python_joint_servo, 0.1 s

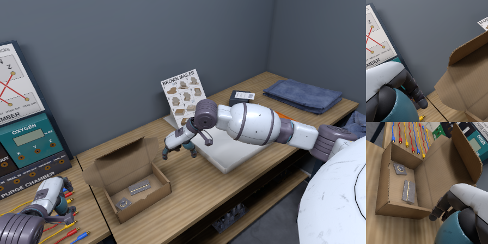R joints 86 45 -56 102 65 -66 -13, 792 -149 126, 20 -13 -97, 54 84 0, 68, tips 21 -2 153, 22 118 155, 8 54 93. L joints 72 62 -44 110 52 -41 32, 800 278 186, 37 -25 -89, -87 24 -43, 30, tips 21 -23 153, 22 -93 154, 9 -54 93. Torso joints 453. Base. Camera 151 202 808, 70 -42 -57, -57 -82 -9
right.servo_j([1.497, 0.780, -0.975, 1.780, 1.135, -1.159, -0.223])
right.gripper.move(0.068)
right.move_thumb(0.021, -0.002, 0.153)
right.move_index(0.022, 0.118, 0.155)
right.move_middle(0.008, 0.054, 0.093)
left.servo_j([1.256, 1.091, -0.768, 1.928, 0.913, -0.721, 0.564])
left.gripper.move(0.030)
left.move_thumb(0.021, -0.023, 0.153)
left.move_index(0.022, -0.093, 0.154)
left.move_middle(0.009, -0.054, 0.093)
torso.move(0.453)
base.move(0.000, 0.000, 0.000)

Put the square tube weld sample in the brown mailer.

right.servo_j([1.476, 0.854, -0.946, 1.799, 1.118, -1.178, -0.098])
right.gripper.move(0.069)
right.move_index(0.021, 0.118, 0.154)
left.servo_j([1.256, 1.090, -0.769, 1.927, 0.912, -0.722, 0.564])
left.move_thumb(0.021, -0.022, 0.153)
left.move_index(0.021, -0.093, 0.154)
